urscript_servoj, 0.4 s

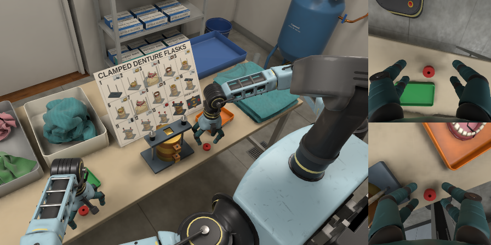R joints 82 43 -101 106 -100 76 3, 438 -149 45, 0 0 -100, -47 -88 0, 45, tips 19 -31 131, 19 31 131, -19 31 131, -19 -31 131. L joints 82 72 -99 104 -97 74 132, 441 357 50, 0 0 -100, -17 99 0, 87, tips 19 51 131, 19 -52 131, -19 -51 131, -19 51 131. Torso joints 732. Base. Camera -21 401 900, 50 -46 -74, -62 -78 7
servoj([1.4322, 0.7549, -1.7630, 1.8534, -1.7526, 1.3231, 0.0505]) # right
rq_move(151) # right
set_thumb([0.019, -0.031, 0.131]) # right
set_index([0.019, 0.031, 0.131]) # right
set_middle([-0.019, 0.031, 0.131]) # right
set_ring([-0.019, -0.031, 0.131]) # right
servoj([1.4232, 1.2621, -1.7338, 1.8103, -1.6939, 1.2877, 2.3081]) # left
rq_move(56) # left
set_thumb([0.019, 0.051, 0.131]) # left
set_index([0.019, -0.052, 0.131]) # left
set_middle([-0.019, -0.051, 0.131]) # left
set_ring([-0.019, 0.051, 0.131]) # left
set_torso([0.732])
set_base([0.000, 0.000, 0.0000])

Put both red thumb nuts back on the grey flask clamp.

servoj([1.3896, 0.7348, -1.7841, 1.8141, -1.7912, 1.2787, 0.0453]) # right
rq_move(150) # right
set_thumb([0.019, -0.032, 0.131]) # right
servoj([1.3714, 1.2237, -1.7521, 1.7642, -1.7187, 1.2243, 2.3113]) # left
rq_move(132) # left
set_thumb([0.019, 0.033, 0.131]) # left
set_index([0.019, -0.035, 0.131]) # left
set_middle([-0.019, -0.032, 0.131]) # left
set_ring([-0.019, 0.033, 0.131]) # left
